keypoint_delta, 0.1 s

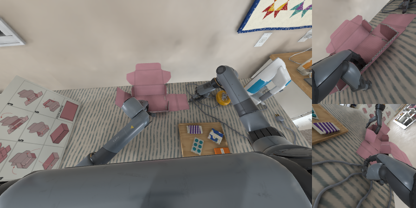R 286 637 422, 1 100 2, -100 1 -6, 0, tips 35 77 95, 30 110 120, 6 40 65, -13 38 59. L -70 624 307, 0 99 -14, -12 -14 -98, 48, tips 17 -15 123, 27 -79 125, 6 -79 125, -15 -79 121. Base. Head -5 59. Camera 1552, 0 86 52, 100 0 0

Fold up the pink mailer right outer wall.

R500504503501499499501499499t501500500i500500500m500500501r500500500 L500507503498497489500502503t500499500i501490500m500496502r500500500 B500500500 E500499
